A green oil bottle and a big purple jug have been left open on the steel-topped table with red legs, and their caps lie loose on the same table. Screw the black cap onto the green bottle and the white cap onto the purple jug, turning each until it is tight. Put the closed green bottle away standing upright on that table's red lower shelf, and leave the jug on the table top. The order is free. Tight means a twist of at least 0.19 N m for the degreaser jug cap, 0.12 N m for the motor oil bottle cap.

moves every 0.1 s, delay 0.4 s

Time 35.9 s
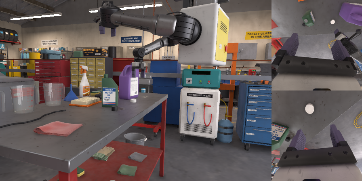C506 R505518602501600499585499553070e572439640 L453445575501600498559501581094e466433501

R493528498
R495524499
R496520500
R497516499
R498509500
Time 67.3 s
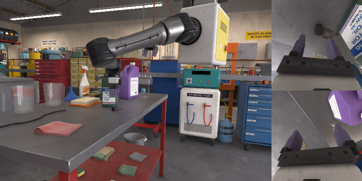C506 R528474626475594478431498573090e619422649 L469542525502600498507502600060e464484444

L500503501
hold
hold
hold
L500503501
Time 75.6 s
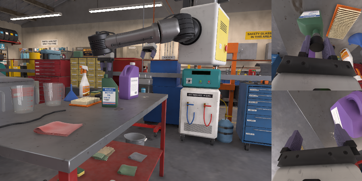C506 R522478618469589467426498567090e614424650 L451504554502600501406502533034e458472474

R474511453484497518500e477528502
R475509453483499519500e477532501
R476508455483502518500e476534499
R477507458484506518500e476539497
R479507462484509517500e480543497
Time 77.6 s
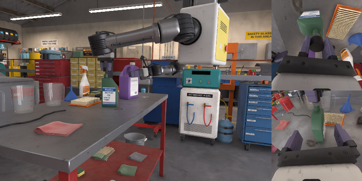C506 R492512559403520486486501599090e582499634 L451504554502600501406502533034e458472474

R510513497501505493500e503513490
R506508498501503495500e502509493
R503505499
hold
R501501500500500499500
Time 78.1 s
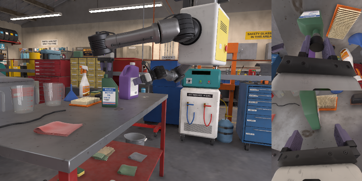C506 R499523557408538504504500600090e584511626 L451504554502600501406502533034e458472474

hold
R500499500500500500500
R499500500
R497500499
R494500498
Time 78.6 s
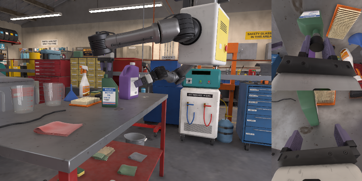C506 R501526556410543507507499600090e585514624 L451504554502600501406502533034e458472474

R488500497
R482501496
R476502495
R472504495
R472504496e481496490
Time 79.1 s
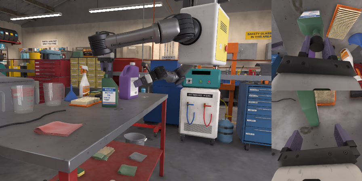C506 R499526556410543507507499600090e584514623 L451504554502600501406502533034e458472474

R473505497e482495491
R473506497e483497490
R473508497e484499489
R473508497e485499489
R473509499e486498488
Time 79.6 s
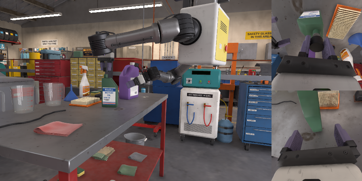C506 R487527554410543507507499600090e576513618 L451504554502600501406502533034e458472474

R473510500e486498488
R474511500e487499488
R477510501e489499490
R482508502e491498492
R488505501e494499494
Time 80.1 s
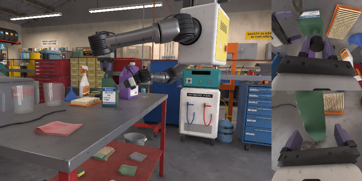C506 R472531552410543507507499600090e567512612 L451504554502600501406502533034e458472474

R493503501e497500496
R497501500e498500498
Re499500500
hold
R500500500500500501460
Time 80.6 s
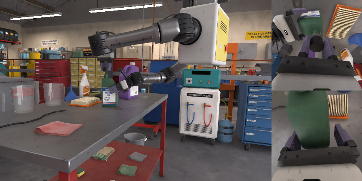C506 R461536552410543507507499600090e562511607 L451504554502600501406502533034e458472474

R500500500500500501460
R500500500500500500460
R500500500
R500500500500500500460
R500500500500500500460
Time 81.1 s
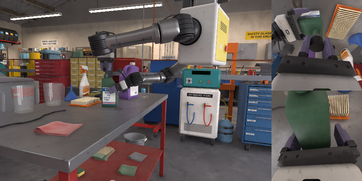C506 R460536552410543507507499600090e561512606 L451504554502600501406502533034e458472474

R500500500500500500460
R500500500500500500460
R500500500500500500490
R500500500500500500490
R500500500500500500490
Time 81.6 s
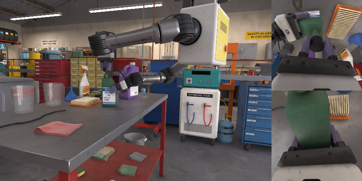C506 R460536552410542507507499600058e561512606 L451504554502600501406502533034e458472474

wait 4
L500501499
L500502499
L500505499
L500507499
L500508499
L499508500
L499508500
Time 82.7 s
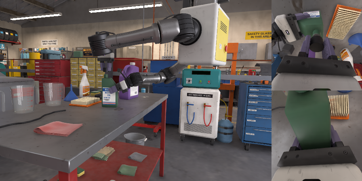C506 R460536552410542507507499600058e561512606 L451504554502600501406502533034e458472474

L500508500501500501500
L501508500
L501508501
L500506501
L500504500
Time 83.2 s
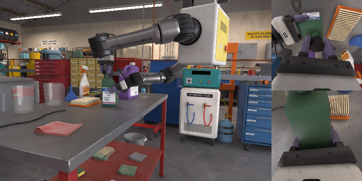C506 R460536552410542507507499600058e561512606 L451509553502600501406502533034e459474473

hold
hold
R500500500
hold
hold
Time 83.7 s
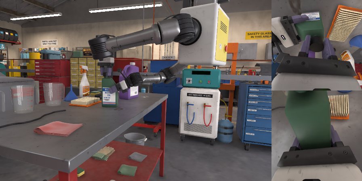C506 R460536552410542507507499600058e561512606 L451512553501600502406501533035e459476473

L500500500500503500500
L500500500500507500500e499496500
L500500500500512500500
L500500500500517500500
L500501500500527500500
L500500500500536500500
L500500500500539500500
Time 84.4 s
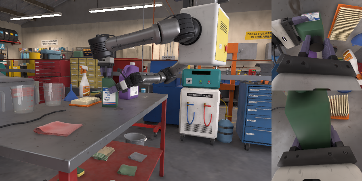C506 R460536552410542507507499600058e561512606 L451512554501600502408501539034e459475473

L500500500500540500500e499494500
L500500500500540500500
L500500500500540500500
L500500500499540500500
L500500500499540500500
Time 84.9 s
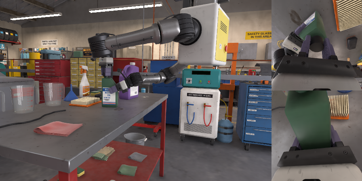C506 R460536552410542507507499600058e562512606 L452512554502600501444501583034e459474472

L500500500500540500500
L500500500500540500500e499495499
L500500500500541500500
L500500500500541500500
L500501500500540500500
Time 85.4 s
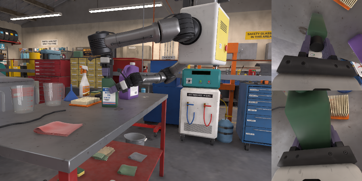C506 R460536552410542507507499600058e562511606 L452512555502600498515501599034e458472472

L500500500500540500500e499495500
L500499501500540500500
L500499500500540500500
L500499500500540500500
L500499500500540500500
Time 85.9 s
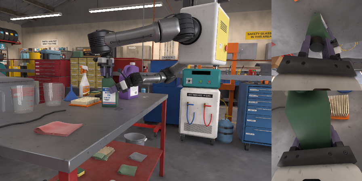C506 R460536552410542507507499600058e562511606 L453512555500600498578501563035e458470472

L500499500500540500500e499494500
L499499500500540500500
L499499500500541500500
L499499500500541500500
L499499500500540500500
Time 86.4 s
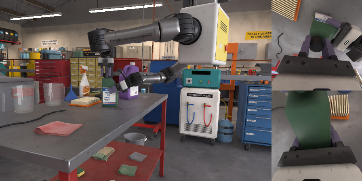C506 R460536552410542507507499600058e562511606 L454512554499600498600501494034e458469472

L499499500500540500500
L500499500500540500500
L500499500500540500500e499494500
L500499500500541500500
L500498500500541500500
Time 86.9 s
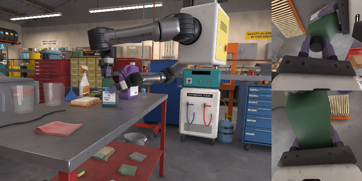C506 R460536552410543507507499600058e562511606 L454512553498600499570501428034e457467472

L500498500500540500500
L499499500500540500500
L499499500500540500500
L500499500500539500500e499494501
L500498500500536500500
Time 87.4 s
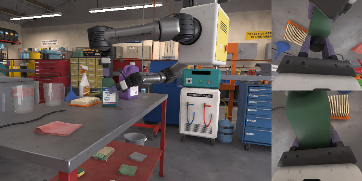C506 R460536552410542507507499600058e562512606 L453513553498600501502501400034e457465472

L500498500500531500500
L500498500500524500500
L499498500500518500500
L499498501500513500500
L500498501500509500500
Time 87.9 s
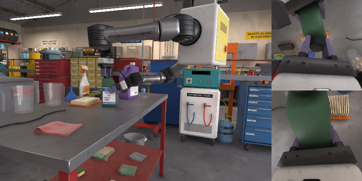C506 R460536552410542507507499600058e561512606 L453513552499600502438501422034e457464472

hold
hold
L500498500500503500504
L499498500500506500500
L499498500500510500500
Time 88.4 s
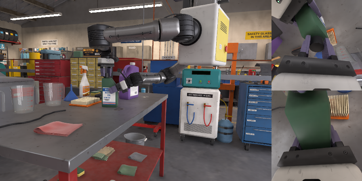C506 R460536552410542507507499600058e561512606 L452513553500600502419501441034e457464472

L499498500500513500500
L499498501500514500500
L499498501500514500500
L500498501500514500500
L500498500500514500500
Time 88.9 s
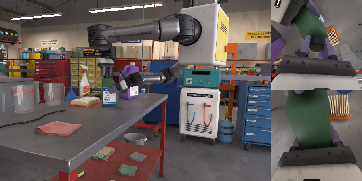C506 R460536552410542507507499600058e561512606 L452513553500600502413501450034e457464472

L500498500500512500500
L499498500500510500500
L499498500500508500500
L499498500500506500500
hold
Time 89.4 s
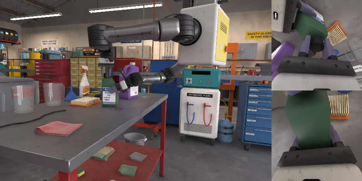C506 R460536552410542507507499600058e561512606 L452513553501600502403501474034e457464472

hold
L500498501500500500514
hold
hold
hold
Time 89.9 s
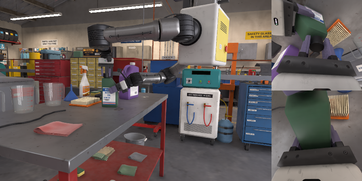C506 R460536552410542507507499600058e561512606 L452513553501600502401501484034e457464472

hold
L500501499
L500501499500499500500
L500500500500493500500e500497500
L500500500500486500500
L500500500500476500500
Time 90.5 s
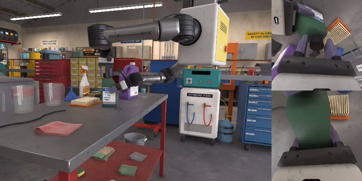C506 R460536552410542507507499600058e561512606 L452512553501600502401501484048e457463472

L500501500500466500500
L500500500500457500500
L500500500500451500500e500501500
L500500500500448500500
L500500500500449500500
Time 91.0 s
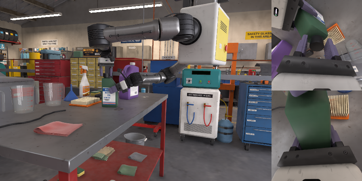C506 R460536552410542507507499600058e562511606 L452512553500600502409501459048e457463472

L500500500500453500500
L500500500500460500500
L500500500500470500500e500500501
L500500500500480500500
L499500501500490500500
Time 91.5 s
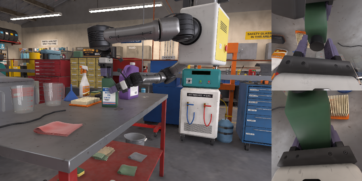C506 R460536552410542507507499600058e562512606 L453512553498600502475501403048e457465472

hold
L500500500
L500500500500500500494
L500500500
hold
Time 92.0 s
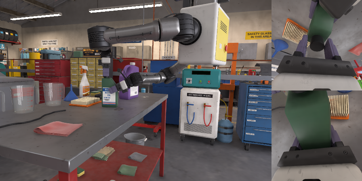C506 R460536552410542507507499600058e562512606 L453512553498600501516501401048e457465472

hold
L500500500500500500494
L500500500500500500494
L500500500500500500494
L500500500500501500494
hold
L500500500500500500500
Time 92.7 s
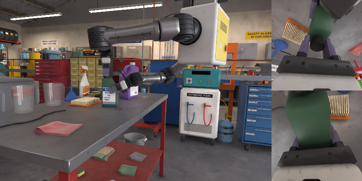C506 R460536552410542507507499600058e562512606 L453513553498600501516501401039e457466472

L500500500500500500494
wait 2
L500500501500502500500
L500499501500506500500
L500499501500513500500
L500500500500518500500
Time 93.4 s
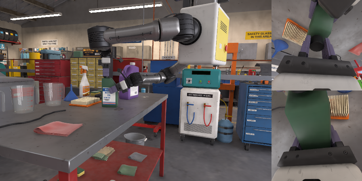C506 R460536552410542507507499600058e562512606 L453513553498600501515501401034e457466472

L500500500500520500500
L500500500500520500500
L500500500500520500500
L500500500500520500500
L500500500500520500500e499494500
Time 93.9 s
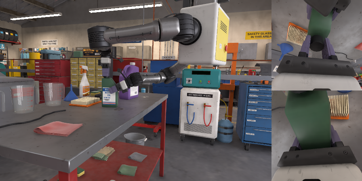C506 R460536552410542507507499600058e562512606 L453513553498600501498501400034e457465472

L500499500500520500500
L501499500500520500500
L501499500500520500500
L500499500500520500500
L500500500500520500500
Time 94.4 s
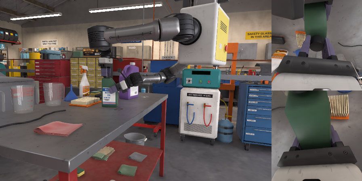C506 R460536552410542507507499600058e562512606 L453513553499600502462501407034e457464472

L500500500500516500500
L500500499500511500500
L500500499500507500500
hold
hold
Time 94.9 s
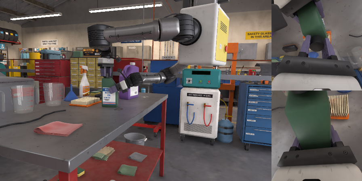C506 R460536552410542507507499600058e561512606 L452513553499600502432501427034e457464472

L500500500500502500531
hold
hold
hold
hold
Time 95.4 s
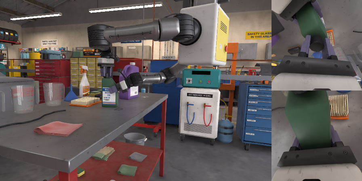C506 R460536552410542508508499600058e561512606 L452513553500600502425501433034e457464472

hold
L500499500
L500497500
L499495499
L499491499
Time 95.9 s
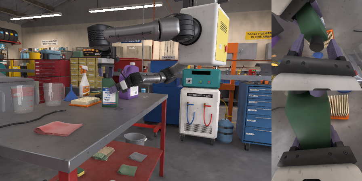C506 R460536552410542507507499600058e562512606 L452513553500600503424501435065e457464472

L500487499
L500481498
L500477495
L500472490500499500500
L501470484500497500500
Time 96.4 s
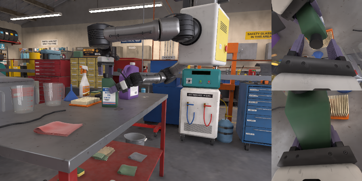C506 R460536552410542507507499600058e562512606 L452510552500600503424501435065e457463472

L502470476499495500500
L503471469499494500500e499484471
L504477463500492500500e501488464
L505484458500489500500e503493460
L506490455500487500500e506496457
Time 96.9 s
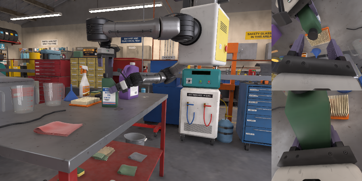C506 R460536552410542507507499600058e562512606 L452496547499600503426501432065e456457468

L506493454500485500500e508497456
L507495453499483499500e511497454
L508497453499483499500
L508499452499483499500
L507500452500483500500
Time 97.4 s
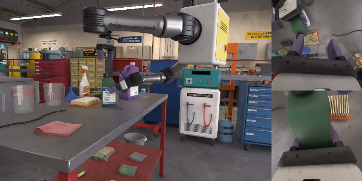C506 R460536552410542507507499600058e562511606 L455486526498600503440501420065e458452448

L508502452500482500500
L509503453500483499500
L509503454499483499500
L508504455499483500500
L508505454500483500500
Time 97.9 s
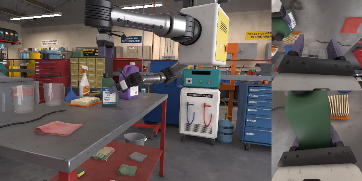C506 R460536552410542507507499600058e562512606 L460485501498600502468501405065e466451424

L509506453500483500500
L511506453499482500500
L511506453499483499500
L511507453500483499500
L512507453500483500500
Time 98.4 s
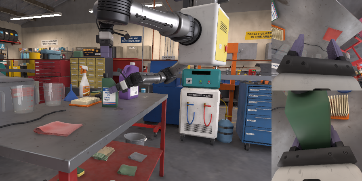C506 R460536552410542507507499600058e562512606 L465487476498600501499501400065e482452401

L512508455500483500500e550501473
L511507458500483500500e548504478
L510507462500484500500
L510506465499485500500
L508505470499487500500
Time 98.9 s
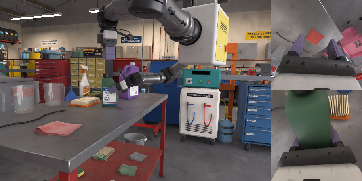C506 R460536552410542507507499600058e562512606 L472491452498600500531501405065e507451382

L507505475500489500500
L505505480500491500500
L503503484499493500500
L502502489499495500500
L501501493500497500500
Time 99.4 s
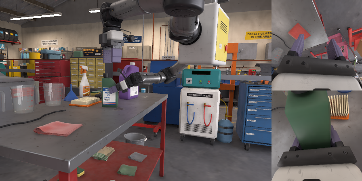C506 R460536552410542507507499600058e562512606 L478494434498600500556501417065e530451374

hold
hold
hold
R500497500
R501494500
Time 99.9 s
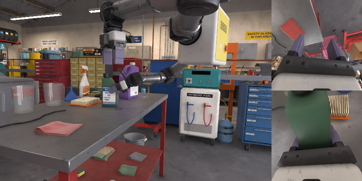C506 R460536552410542507507499600058e562512606 L479496427498600499564501423065e538451372

R503488500
R506482502
R512480505e505494513
R519482508500501501500e510495517
R526485510500503501500e515499516
R529488510500504501500e519503514
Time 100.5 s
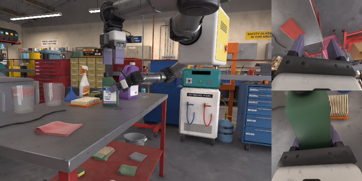C506 R462534552410544507507499600058e562511607 L479496427498600499564501423065e538451372

R530492511500504501500e521506513
R530495512500505501500e521507512
R530496513500506501500e521507510
R530497513500507502500e521506509
R531499513500507501500
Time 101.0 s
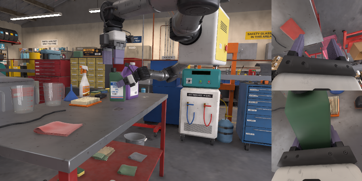C506 R474527557411544510511499599058e567510615 L479496427498600499564501423065e538451372

R531500512501506501500
R531500512500506501500
R530500513500506501500
R529499512500506501500e521504507
R527499511500506501500e519503506
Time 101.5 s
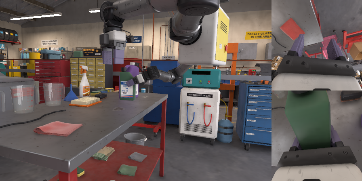C506 R490526564412544520522499598058e578513621 L479496427498600499564501423065e538451372

R522499509500506501500e516503504
R517499508501505501500e513503502
R511499506501503501500e509502502
R507499505500502501500e506501502
Re503500501
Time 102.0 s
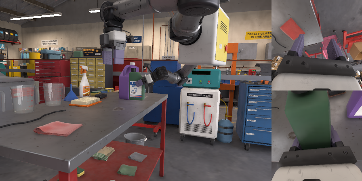C506 R506527570415544530532499595058e590516624 L479496427498600499564501423065e538451372

hold
R499498500501500501500
R500498500
B499499500
B492497500
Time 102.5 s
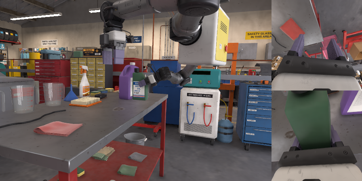C506 R510527572416543533537499593058e594517625 L479496427498600499564501423065e538451372

B479495500
R502499499500500501500 B464491501
R504500497 B452486501
B445484500
B442484500
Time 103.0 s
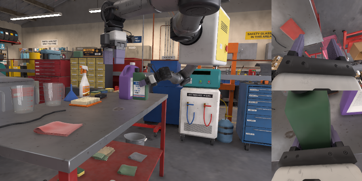C506 R511527572416543534537499593058e596517625 L481496427498600499563501423065e539451372

B445485501
B452487501
B462489500
B476493500
hold
